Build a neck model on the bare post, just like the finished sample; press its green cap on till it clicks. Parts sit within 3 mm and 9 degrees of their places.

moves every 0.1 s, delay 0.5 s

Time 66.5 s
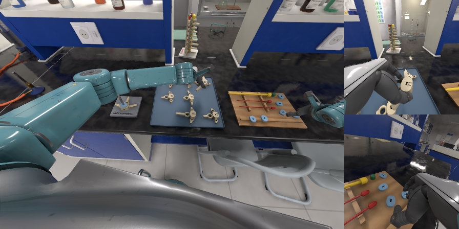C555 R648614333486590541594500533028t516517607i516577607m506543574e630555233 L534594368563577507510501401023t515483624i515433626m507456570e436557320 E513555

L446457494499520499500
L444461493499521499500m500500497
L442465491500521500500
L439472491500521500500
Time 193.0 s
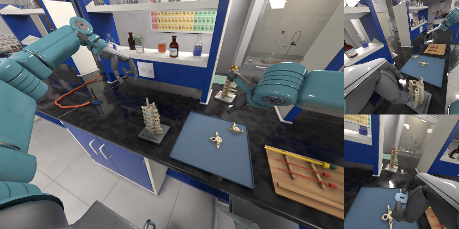C540 R553565343473590534578500563015t518526607i517566608m506545563e601521262 L453550373524588460414500448029t515484625i515423626m506457574e403530316 E523540

R496498501t498503498i501494498
R499499500t498501498i501496498
Rm500500502
Rt499500499m500499503
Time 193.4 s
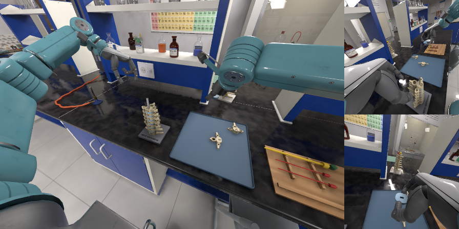C540 R539558349473590535580501560015t518526607i517566608m506545563e587517269 L453550373524588460414500448029t515484625i515423626m506457574e403530317 E523540

B500501501
Rm500500502 B498509506
B494522515
B490536525
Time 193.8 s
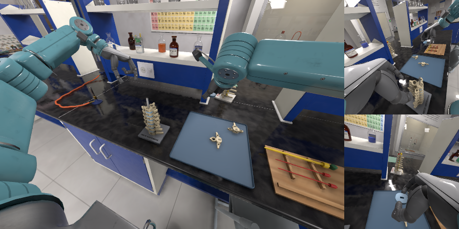C540 R537557349473590535580500560015t517525606i518566608m506545563e586517270 L453550373525588460414500448029t515484625i515423626m506457574e403530317 E523540

B487547533
B485553537
B485552536
B487545532
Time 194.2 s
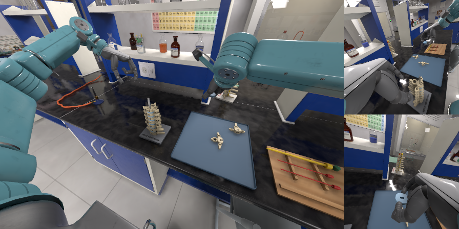C540 R537557349473589535580501560015t517525607i518565608m506544566e585517270 L453550373524588460414500448029t515483625i515423626m506457574e402530317 E523540

B491534524
B495520514
hold
hold
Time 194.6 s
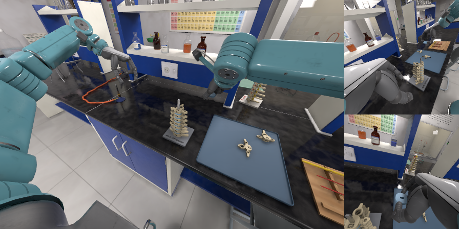C540 R538557349473590535580500560015t517525607i518565608m506544566e587517270 L453550373525588460414500448029t515483625i515423626m506457574e404530316 E523540

hold
hold
hold
hold
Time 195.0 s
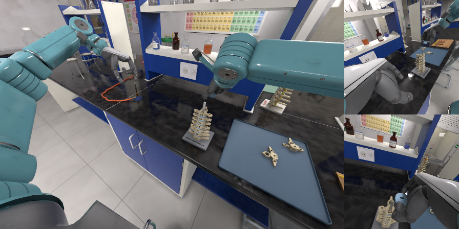C540 R538557349474590535580500560015t517525607i518565608m506544566e587517270 L453550373525588460414501448029t515483625i515423626m506457574e404530316 E523540

hold
R502507503
R503514506
R505519509
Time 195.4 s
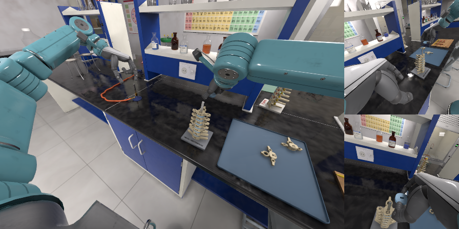C540 R538557349473590535580500560015t517525607i518565608m506544566e587517270 L453550373525588460414500448029t515483625i515423626m506457574e404530316 E523540

R506518510
R503515506
R500511502t500502499i500497499
R499506500
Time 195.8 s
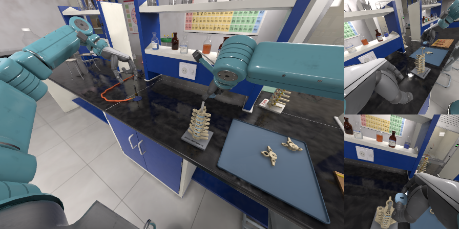C540 R538560350473590535580500560015t517525607i518565608m506544566e586519270 L453550373525588460414500448029t515483625i515423626m506457574e403530317 E523540

R500503500
hold
hold
hold
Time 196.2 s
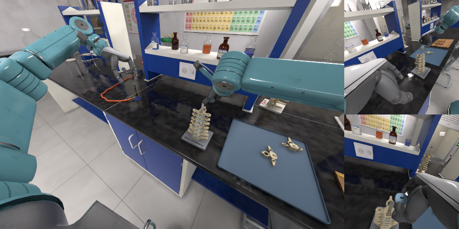C540 R540566353473590535580500560015t517525607i518565608m506544566e586523272 L453550373524588460414500448029t515483625i515423626m506457574e403530317 E523540

R494499502499499501500
R488499505499497501500
R486500505499496501500
R490500504499497501500
R494501502
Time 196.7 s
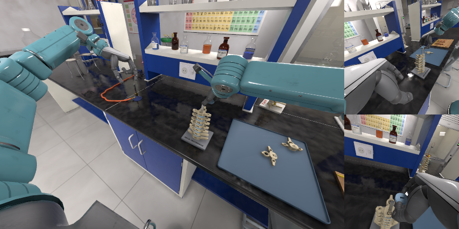C540 R540567353473590535580500560015t517525607i517566608m506544566e587523272 L453550373525588460414500448029t515483625i515423626m506457574e403530317 E523540

R498503501
R500506500e500500500
R500507500
R500505500
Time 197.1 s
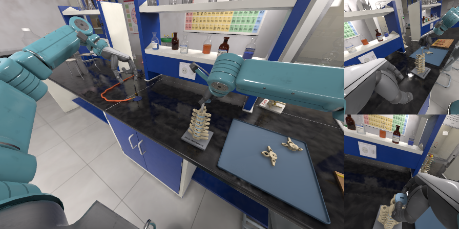C540 R535567354471590533577502563015t517525607i517566608m506544566e584524273 L453550373524588460414500448029t515483625i515423626m506457574e403530316 E523540

hold
hold
hold
R500510500
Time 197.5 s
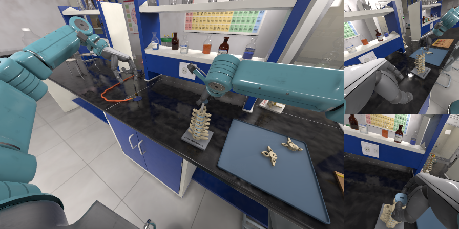C540 R534569355470590532577503564015t517525607i517566608m506544566e583524274 L453550373525588460414500448029t515483625i515423626m506457574e403530317 E523540

R500521500
R500526500
R501525499
R501518499
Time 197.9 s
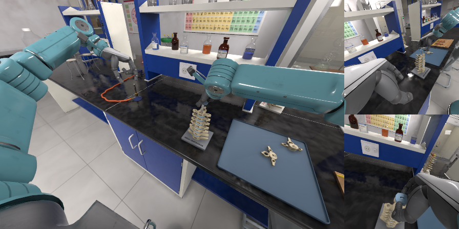C540 R534570355470590532577503564015t517525607i517566608m506544566e583525274 L453550373524588460414500448029t515483625i515423626m506457574e403530317 E523540

R501510500e501503500
R500504500t500502499e499497500
Rt500501499e499498500
Rt500502499
